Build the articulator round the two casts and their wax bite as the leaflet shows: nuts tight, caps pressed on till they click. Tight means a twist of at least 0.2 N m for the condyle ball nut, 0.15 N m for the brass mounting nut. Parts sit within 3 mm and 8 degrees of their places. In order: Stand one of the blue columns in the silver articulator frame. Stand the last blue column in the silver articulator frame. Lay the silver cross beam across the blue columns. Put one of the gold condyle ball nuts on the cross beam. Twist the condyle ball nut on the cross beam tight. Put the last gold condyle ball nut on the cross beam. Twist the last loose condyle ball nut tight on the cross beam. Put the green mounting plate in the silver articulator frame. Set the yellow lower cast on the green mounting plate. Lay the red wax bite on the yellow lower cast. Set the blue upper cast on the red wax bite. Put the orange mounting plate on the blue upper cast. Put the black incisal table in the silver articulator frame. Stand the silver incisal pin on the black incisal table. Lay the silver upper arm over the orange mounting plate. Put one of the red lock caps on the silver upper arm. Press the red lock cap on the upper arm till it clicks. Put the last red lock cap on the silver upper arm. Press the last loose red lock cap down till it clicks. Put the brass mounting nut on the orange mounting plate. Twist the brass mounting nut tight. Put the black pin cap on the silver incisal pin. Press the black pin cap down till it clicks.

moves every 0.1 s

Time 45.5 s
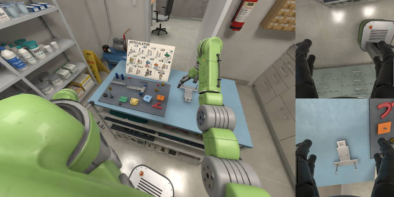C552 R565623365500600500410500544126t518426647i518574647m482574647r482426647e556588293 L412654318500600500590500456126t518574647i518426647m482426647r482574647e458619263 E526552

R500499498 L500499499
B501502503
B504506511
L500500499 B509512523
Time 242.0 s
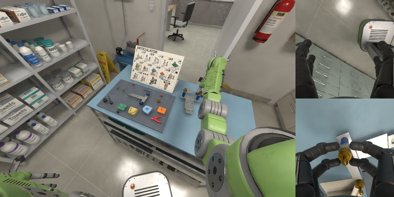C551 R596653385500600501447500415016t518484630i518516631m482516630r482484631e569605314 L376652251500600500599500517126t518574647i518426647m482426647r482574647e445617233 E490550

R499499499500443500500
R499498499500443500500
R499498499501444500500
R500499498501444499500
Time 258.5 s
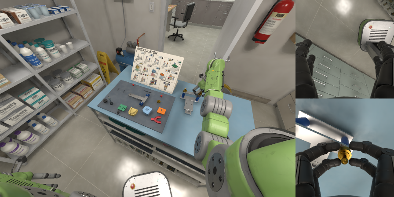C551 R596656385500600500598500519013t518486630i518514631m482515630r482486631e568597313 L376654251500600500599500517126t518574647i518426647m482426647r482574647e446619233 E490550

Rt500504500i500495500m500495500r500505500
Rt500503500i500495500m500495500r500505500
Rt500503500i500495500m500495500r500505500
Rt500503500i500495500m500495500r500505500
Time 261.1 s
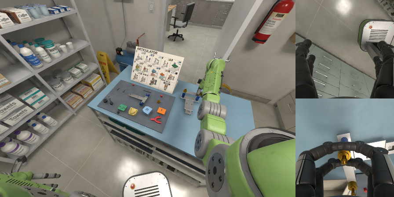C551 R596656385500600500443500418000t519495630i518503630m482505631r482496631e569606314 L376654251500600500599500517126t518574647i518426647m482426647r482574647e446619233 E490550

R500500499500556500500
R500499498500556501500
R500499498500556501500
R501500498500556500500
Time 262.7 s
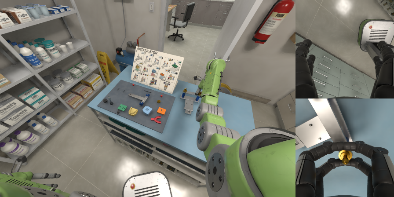C551 R596656385500600500571500570000t519494630i518503630m482505631r482496631e570612315 L376654251500600500599500517126t518574647i518426647m482426647r482574647e446619233 E490550

R500499499500534500500i500475479m500473478r500526477
R500499499501519500500t499511491i500483485m500481484r500518484
R501499499501505500500t499499498i500499496m500497495r500502495
R501499498500489500500t500491500i500511500m500509499r500490499
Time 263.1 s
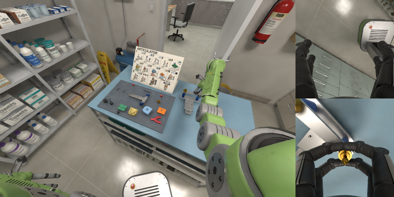C551 R596656385500600500584500554000t518493629i518504629m482505629r482494630e569613315 L376654251500600500599500517126t518574647i518426647m482426647r482574647e446619233 E490550

R500499498500474500500t500490502i500512502m500511501r500489501
R500499498500459500500t500493502i500511502r500491501
R500499498500449500500i500508502
R499499499500445500500t500499500i500503500r500498500
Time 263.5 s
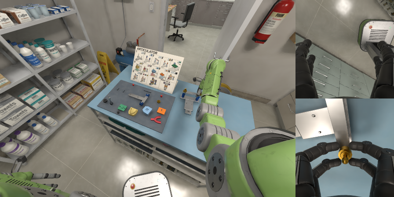C551 R596656385500600500536500593015t518485631i518516631m482515631r482485630e569612315 L376654251500600500599500517126t518574647i518426647m482426647r482574647e445619233 E490550

R499499499500444500500i500501500
R499499499500443500500
R499499499500443500500
R499499499500444500500
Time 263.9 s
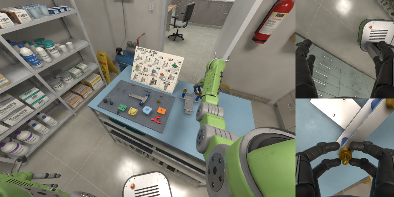C551 R596656385500600500454500589016t518484630i518517631m482516631r482484630e569611315 L376654251500600500599500517126t518574647i518426647m482426647r482574647e446619233 E490550

R500499499501444500500
R500499498501444500500
R500499498500444500500
R499499499500444500500
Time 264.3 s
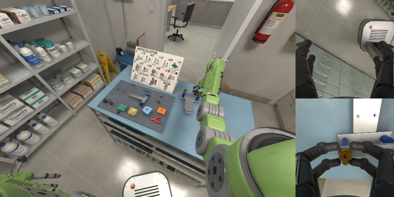C551 R596656385499600500403499524016t518484630i518517631m482516631r482484630e569610314 L376654251500600500599500517126t518574647i518426647m482426647r482574647e445619233 E490550

R499499499500444500500
R499499499500444499500
R500499499501444499500
R499499498501444500500
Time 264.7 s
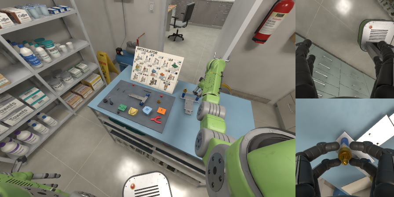C551 R596656385500600501417500444016t518484630i518517631m482516631r482484630e569608314 L376654251500600500599500517126t518574647i518426647m482426647r482574647e446619233 E490550

R500499498500444500500
R500499499500444500500
R499499499500444500500
R499499499501444499500
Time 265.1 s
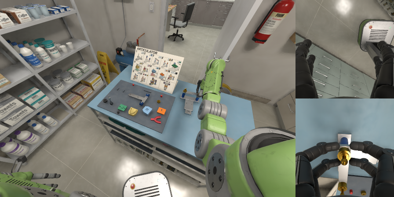C551 R596656385499600500487500401016t518484630i518517631m482516631r482484630e569605314 L376654251500600500599500517126t518574647i518426647m482426647r482574647e445619233 E490550

R500499499501444499500i500499500
R500499498500444500500
R500499498500444500500
R500499499500444500500
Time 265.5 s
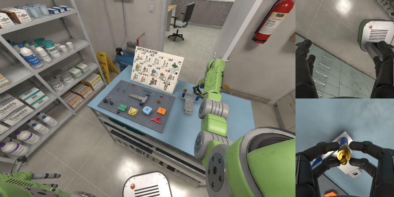C551 R596656385500600500565500424016t518484630i518516631m482516631r482484630e569602313 L376654251500600500599500517126t518574647i518426647m482426647r482574647e446619233 E490550

R499499499500444500500
R499499499501444500500
R500499499501445500500
R500499499500454500500
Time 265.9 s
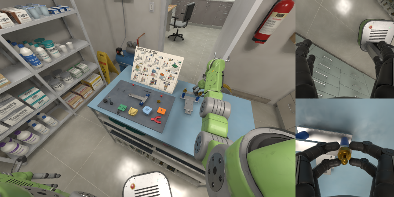C551 R596656385500600500600500495016t518484630i518516631m482515631r482484630e569599313 L376654251500600500599500517126t518574647i518426647m482426647r482574647e446619233 E490550

R499499498500466500500t500503500i500497500m500497500r500502500
R500498500501481500500t500504500i500495500m500495500r500505500
R500500499500494500500t500504500i500495500
R500499499t500504500i500495500m500499500r500505500
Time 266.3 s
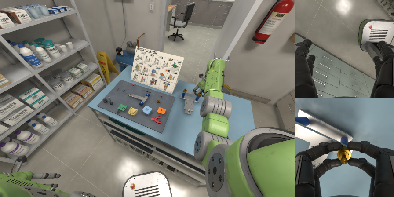C551 R596656385500600500598500519007t518488630i518512631m482513631r482488630e568597313 L376654251500600500599500517126t518574647i518426647m482426647r482574647e445619233 E490550

Rt500503500i500495500m500501499r500505500
Rt500503500i500495500r500505500
Rt500504500i500495500r500505500
Rt500504500i500496500r500504500
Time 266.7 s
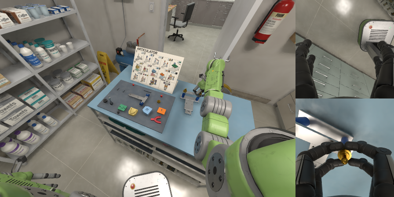C551 R596656385500600500598500519000t518492631i518507631m482514630r482494630e569597313 L376654251500600500599500517126t518574647i518426647m482426647r482574647e446619233 E490550

Rt500504500
Rt500502499i500495497m500496499r500504498
Rt500507495i500486491m500487494r500512493
Rt500512491i500479485m500480489r500518487
Rt500514490i500476482m500480487r500520485
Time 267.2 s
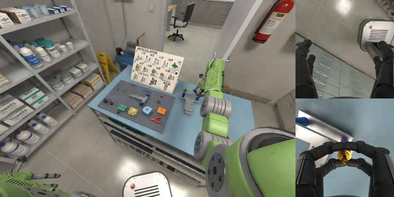C551 R596656385500600500598500519000t519495630i518504630m482509629r482498629e568597313 L376654251500600500599500517126t518574647i518426647m482426647r482574647e445619233 E490550

Ri500480484m500482488
Rt500512491i500481485m500483489r500517487
R499499498500502500500t500513490i500480484m500482488r500518486
R499499498500513500500t500515489i500478482m500479486r500521484
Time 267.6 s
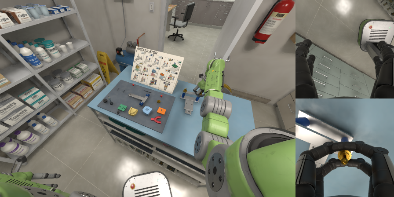C551 R596656385500600500598500518000t519495630i518503630m482508628r482498629e568597313 L376654251500600500599500517126t518574647i518426647m482426647r482574647e446619233 E490550

R500499498500526500500t500516487i500476479m500477484r500523481
R500499498500540500500t500517486i500475477m500476482r500524480
R500499498500551500500i500473477r500525479
R500499498500556500500i500475477r500524479
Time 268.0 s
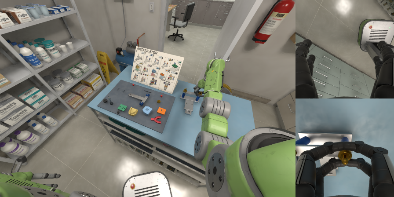C551 R596656385500600500593500464000t519495630i518503631m482508629r482498629e569600313 L376654251500600500599500517126t518574647i518426647m482426647r482574647e446619233 E490550

R500499498500557500500
R500499498500557500500t500517486i500476478m500477482r500522480
R500499498500557500500m500476482
R500499498500557500500t500518486i500475477m500475481r500523479
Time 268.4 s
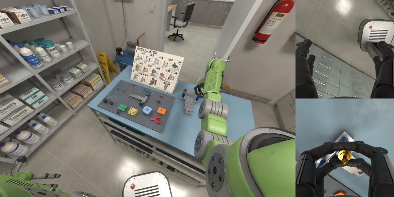C551 R596656385499600500535500406000t519495630i518503631m482508629r482499630e569603313 L376654251500600500599500517126t518574647i518426647m482426647r482574647e446619233 E490550

R500499498500557500500
R500499498500556500500i500473477r500525478
R500499499500556500500i500474477r500523478
R500499499500556500500i500472476r500525478
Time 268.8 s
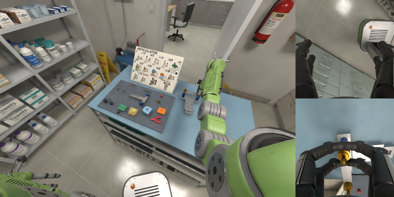C551 R596656385500600501453500412000t519495630i518504631m482508630r482499630e569607314 L376654251500600500599500517126t518574647i518426647m482426647r482574647e446619233 E490550

R500499499500556500500
R501499499499556500500
R501499499499556501500r500524477
R500499498500556500500m500475479
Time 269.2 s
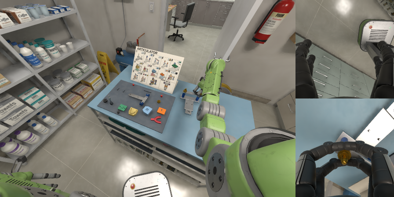C551 R596656385500600500403500476000t519495630i518504631m482508630r482500631e569609314 L376654251500600500599500517126t518574647i518426647m482426647r482574647e446619233 E490550

R500499498500557500500
R500499498500556500500
R501499498500556500500
R500499498500556500500t500516488i500477481m500478483r500519482
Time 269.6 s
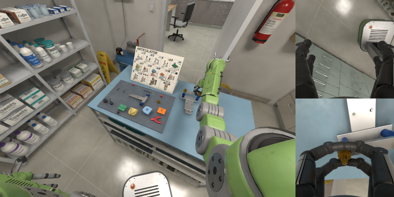C551 R596656385500600500418500557000t519495630i518504631m482508630r482499630e569611314 L376654251500600500599500517126t518574647i518426647m482426647r482574647e446619233 E490550

R500499498500556501500
R499499498500557500500i500477480r500520481
R499499498500556500500t499514489i500480483m500481486r500517484
R499499499501556500500t499517486i500473477m500477482r500524479
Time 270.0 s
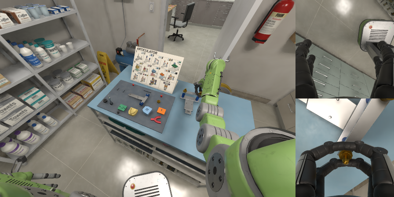C551 R596656385500600500487500599000t519496630i518503630m482507629r482500629e569612315 L376654251500600500599500517126t518574647i518426647m482426647r482574647e445619233 E490550

R500499499500556500500t499516488i500477480m500479484r500520482
R500499499500556500500t500517487i500476479m500478483r500521481
R500498499500555500500t501515488i500478481m500479485r500519483
R501497499500546500500t501517488i500476480m500478486r500521482
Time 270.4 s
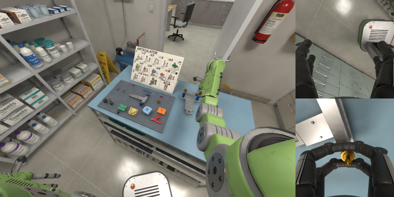C551 R596657385499600500565500576000t518496628i518502629m482506626r482500628e569613315 L376654251500600500599500517126t518574647i518426647m482426647r482574647e446619233 E490550

R501496499500534500500
R501496499500519500500i500476481
Rt499517489
R501496499499501500500
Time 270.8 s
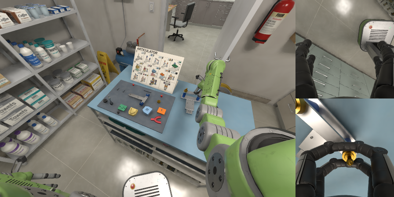C551 R596657385500600501586499552000t519496628i518503629m482506626r482500628e569614314 L376654251500600500599500517126t518574647i518426647m482426647r482574647e446619233 E490550

Rt499515491i500478483m500480488r500520484
Rt500516490i500475479m500478485r500522481
Rt501515489
Rt501511493i500479483m500482489r500517486
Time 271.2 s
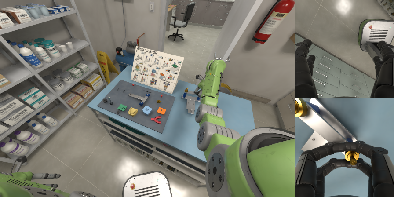C551 R596657385500600501586499551000t518497627i518504630m482506626r482500628e569614314 L376654251500600500599500517126t518574647i518426647m482426647r482574647e445619232 E490550

Rt500498499i500496494m500497498r500501496
Rt500483503i500516500m500514503r500482501
Rt500479505i500522502m500520505r500476503
Rt500482504i500521503m500518504
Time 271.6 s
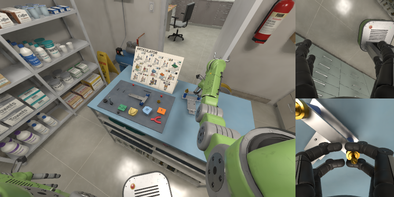C551 R596656385500600501586499551012t519484629i518512629m482513628r482488629e569613315 L376654251500600500598500517126t518574647i518426647m482426647r482574647e446619233 E490550

Ri500516502m500515503
R499501499i500510501m500510502
Ri500507500m500507501
Ri500502500m500502500
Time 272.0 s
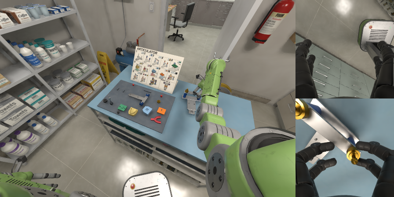C551 R596656385500600500586500551038t518475631i518528631m482528631r482475631e569613315 L376654251500600500599500517126t518574647i518426647m482426647r482574647e445619233 E490550

Ri500498500m500498500
Ri500496500
Rm500497500
Rt500501499i500499499m500498499r500501499
